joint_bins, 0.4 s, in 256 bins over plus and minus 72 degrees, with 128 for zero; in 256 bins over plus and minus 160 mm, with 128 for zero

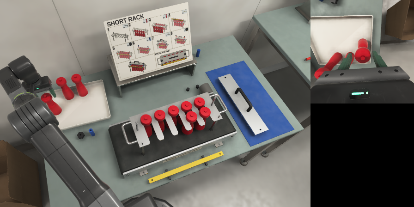R joints -12 73 31 0 77 22, 793 90 148, 0 -1 -100, 17 98 -1, 64. Torso joints 467. Base. Camera 40 -63 1082, 42 -26 -87, -51 -86 1

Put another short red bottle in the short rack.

128 128 129 129 127 128 55 128 128 128 128
